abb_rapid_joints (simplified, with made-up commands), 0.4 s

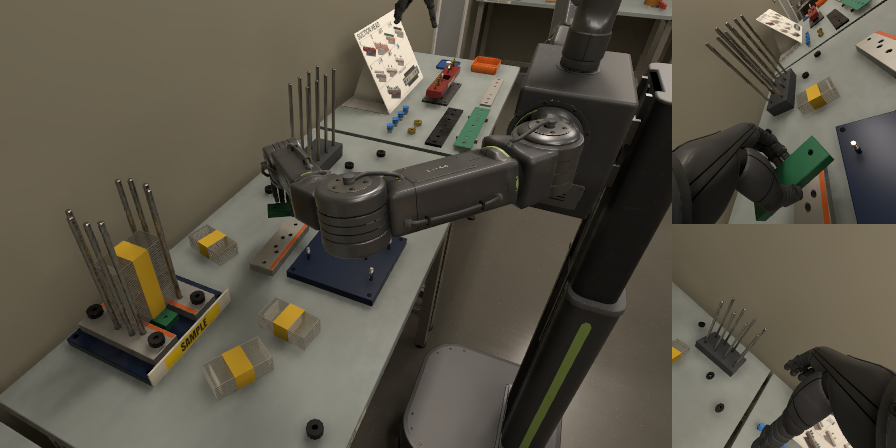R joints 7 122 18 117 109 -64 35, 435 -322 397, 0 0 -100, 100 0 0, 81, tips 13 -10 103, 18 89 104, 3 89 105, -11 90 102, -24 88 86. L joints 86 52 -99 98 96 -42 -17, 540 160 97, 1 0 -100, -52 85 0, 28, tips 12 -17 105, 18 -58 105, 3 -58 105, -11 -58 102, -23 -53 92. Torso joints 758. Base. Camera 103 882 691, 33 -72 -61, -91 -42 1
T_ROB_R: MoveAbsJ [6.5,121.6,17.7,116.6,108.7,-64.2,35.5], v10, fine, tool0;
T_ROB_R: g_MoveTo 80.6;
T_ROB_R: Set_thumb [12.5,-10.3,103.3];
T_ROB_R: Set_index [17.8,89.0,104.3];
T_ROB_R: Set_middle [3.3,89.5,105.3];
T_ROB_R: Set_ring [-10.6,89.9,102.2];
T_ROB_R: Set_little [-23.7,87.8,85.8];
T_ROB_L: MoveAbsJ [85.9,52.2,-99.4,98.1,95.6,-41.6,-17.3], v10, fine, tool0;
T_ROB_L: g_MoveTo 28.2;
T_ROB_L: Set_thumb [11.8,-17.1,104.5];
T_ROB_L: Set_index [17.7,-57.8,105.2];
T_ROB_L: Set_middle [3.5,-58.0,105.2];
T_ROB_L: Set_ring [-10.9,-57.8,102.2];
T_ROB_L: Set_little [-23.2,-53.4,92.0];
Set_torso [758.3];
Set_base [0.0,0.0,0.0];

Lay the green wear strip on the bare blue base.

T_ROB_R: MoveAbsJ [6.5,121.7,17.8,116.4,108.8,-64.3,35.4], v10, fine, tool0;
T_ROB_L: MoveAbsJ [84.3,59.9,-97.8,108.8,104.2,-46.7,-36.0], v200, fine, tool0;
T_ROB_L: g_MoveTo 13.5;
T_ROB_L: Set_thumb [13.8,-47.1,93.5];
T_ROB_L: Set_index [17.1,-40.7,99.5];
T_ROB_L: Set_middle [3.8,-48.9,102.1];
T_ROB_L: Set_ring [-10.0,-52.2,100.5];
Set_torso [757.1];
Set_base [0.0,-0.1,0.0];
